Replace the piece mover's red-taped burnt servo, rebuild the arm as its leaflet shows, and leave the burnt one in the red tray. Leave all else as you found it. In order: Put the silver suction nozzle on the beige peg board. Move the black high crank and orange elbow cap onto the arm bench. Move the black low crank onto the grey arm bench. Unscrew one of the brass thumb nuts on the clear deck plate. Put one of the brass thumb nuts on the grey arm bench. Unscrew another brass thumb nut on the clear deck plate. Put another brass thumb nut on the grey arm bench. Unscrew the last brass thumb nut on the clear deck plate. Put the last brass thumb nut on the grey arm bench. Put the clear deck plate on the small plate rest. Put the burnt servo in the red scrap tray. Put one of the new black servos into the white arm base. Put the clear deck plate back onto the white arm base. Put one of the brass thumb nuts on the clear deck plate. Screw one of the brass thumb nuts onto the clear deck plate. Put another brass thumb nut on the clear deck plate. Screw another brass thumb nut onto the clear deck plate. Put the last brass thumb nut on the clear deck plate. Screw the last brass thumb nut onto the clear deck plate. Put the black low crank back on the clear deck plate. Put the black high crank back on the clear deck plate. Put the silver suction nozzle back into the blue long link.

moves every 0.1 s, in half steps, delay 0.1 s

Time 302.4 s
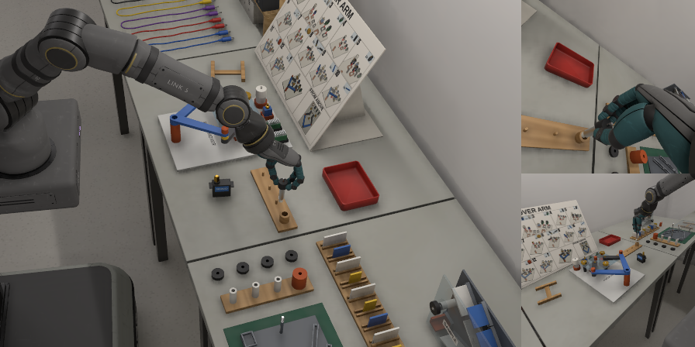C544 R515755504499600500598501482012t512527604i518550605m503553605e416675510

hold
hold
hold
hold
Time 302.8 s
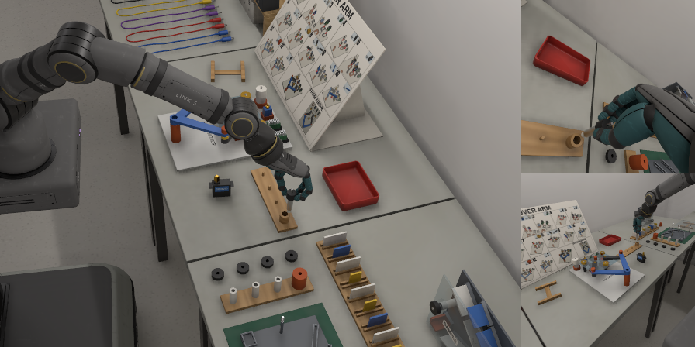C544 R518757501500600500598500482012t512527604i518550605m503553605e420680508

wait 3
R500498502
R500496502
Rt503515495m501493497
hold
hold
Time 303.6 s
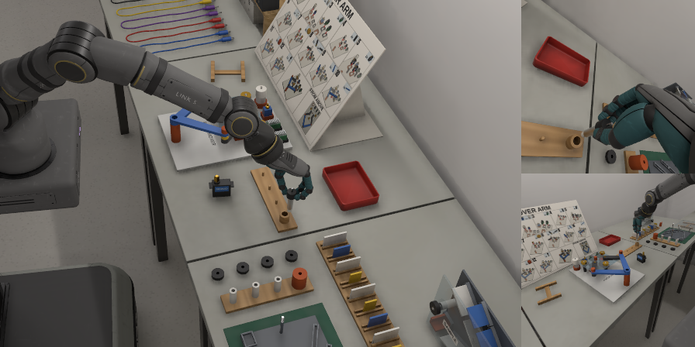C544 R518757501500600500598500482012t513527604i518550605m504553605e420680508

R500500500
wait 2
R496502500
R492506500
R488508502
R486510504
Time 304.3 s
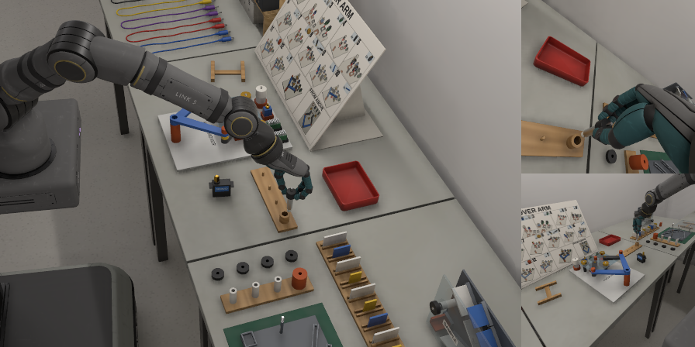C544 R518757501500600500598500482012t513527604i519550605m504553605e420680508

R488508504
R490510504
R494510502
R498512500
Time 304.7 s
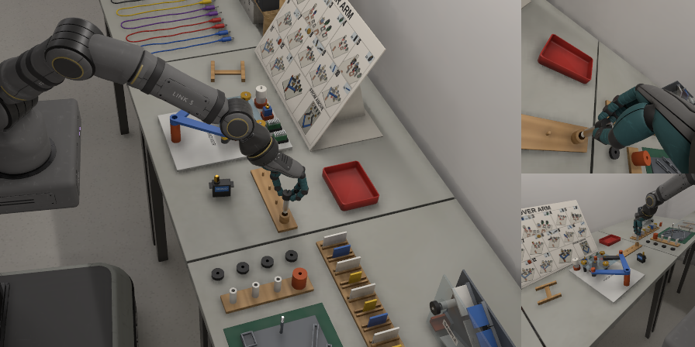C544 R516759501500600500598500482012t513527604i519550605m504553605e419679508

R500514500
R500514500
R500514500
R500514500
